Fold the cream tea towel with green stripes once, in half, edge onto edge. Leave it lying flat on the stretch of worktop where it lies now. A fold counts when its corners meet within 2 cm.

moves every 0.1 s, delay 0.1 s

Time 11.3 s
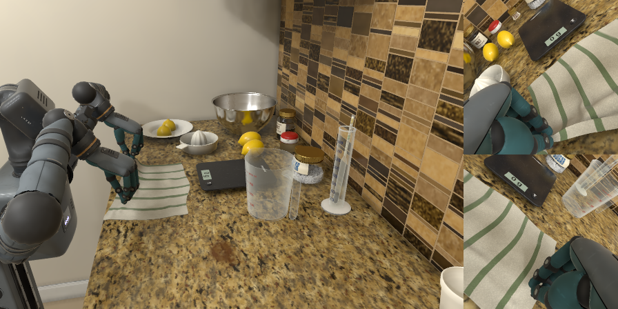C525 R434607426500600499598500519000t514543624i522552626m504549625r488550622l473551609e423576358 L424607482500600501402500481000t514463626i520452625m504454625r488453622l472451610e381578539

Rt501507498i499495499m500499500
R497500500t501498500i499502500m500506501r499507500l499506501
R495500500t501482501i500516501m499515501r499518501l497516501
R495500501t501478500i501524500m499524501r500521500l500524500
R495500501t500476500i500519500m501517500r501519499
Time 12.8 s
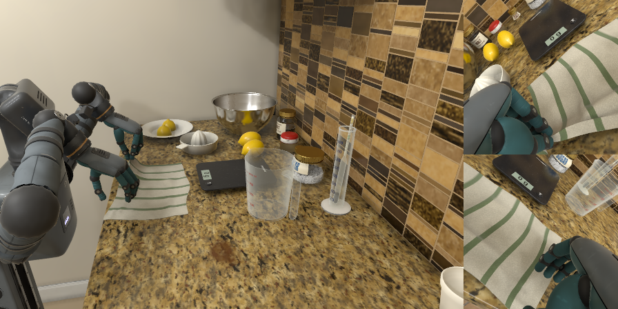C525 R428608427500600500598500519047t515516624i521577626m504577625r488578622l473580609e422574359 L423607482501600501402501481000t514464626i520452625m504454625r488453622l472451610e381578539

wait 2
R499500500
hold
R499502500
R500510500500501499500e499500498
R501518500500502497500
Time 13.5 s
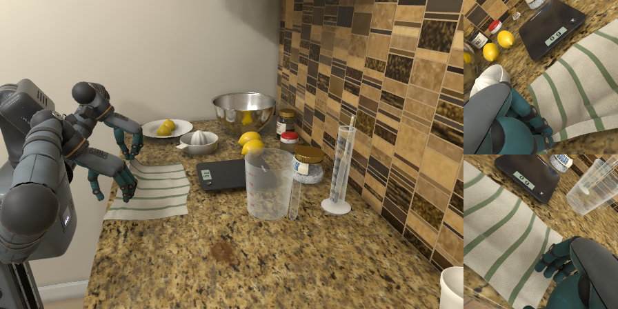C525 R427608427500600500598500519047t515516624i521577626m504577625r488578622l473580609e422573359 L423607482501600501402501481000t514464626i520452625m504454625r488453622l472451610e381578539

R500518500
R500515499
R500510499
R499506500
R498503500
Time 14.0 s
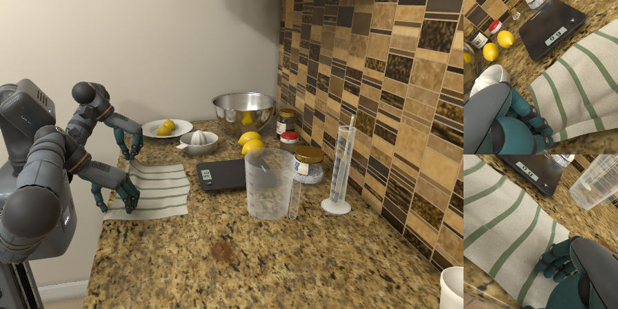C525 R428617427503600500598498517047t515516624i521577626m504577625r488578622l473580609e422574359 L423607482501600501402501481000t514464626i520452625m504454625r488453622l472451610e381578539

hold
Rt500501500
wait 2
R500501500i499499499
R500502500
hold
R499502499
R499503499
Rt500502500i500501501m500501501
hold
Rt500501500i500498501m500498501r500497500l500498500
Ri500495500m500495500r500495500l500496500
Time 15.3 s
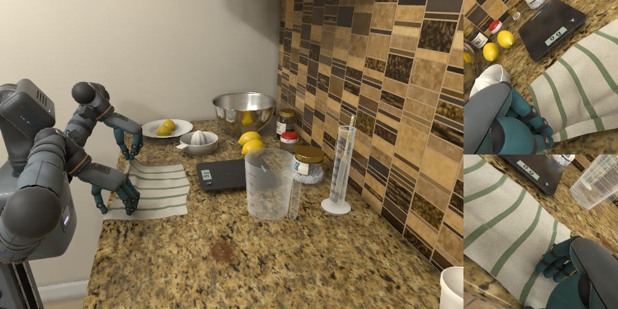C525 R428617427503600500598497517047t515515624i521577626m504577625r488578622l473580609e423574359 L423607482501600501402501481000t514464626i520452625m504454625r488453622l472451610e381578539

Ri500494500r500495500l500496500
R499502499t500501500i501494500m500495500r500495500l500496500
Ri501494500m500495500r500495500l500496500
Ri500494500m500495500r500495500l500495500
R498503500i500493500m500495500r500495500l500495500
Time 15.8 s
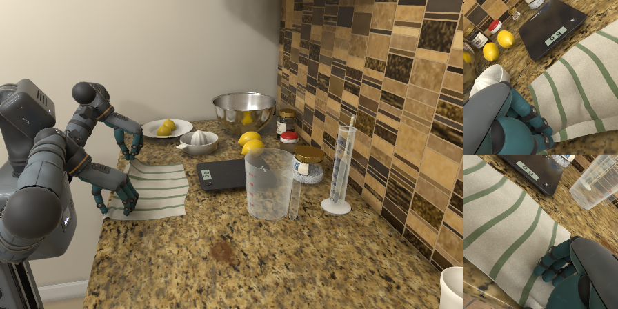C525 R428617427503600500598497517041t515514625i521570626m504570625r488569622l472573609e423574359 L423607482500600501402501481000t514464626i520452625m504454625r488453622l472451610e381578539

Ri500493500m500495500r500495500l500495500
R498503499500500501500i500493500m500495500r500495500l500495500
Ri500493499m500495500r500495500l500495500
Ri500492499m500495500r500495500l500495500
Ri500493500m500495500r500495500l500494500
